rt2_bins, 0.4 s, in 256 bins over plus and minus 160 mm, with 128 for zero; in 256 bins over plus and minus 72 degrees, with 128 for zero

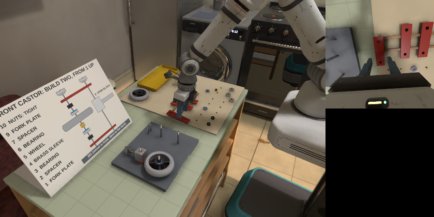R 497 287 854, 8 1 -100, 11 -99 0, 44. Camera 87 975 1453, 48 -65 -59, -81 -59 -1

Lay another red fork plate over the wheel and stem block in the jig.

0 132 128 111 129 123 128 152
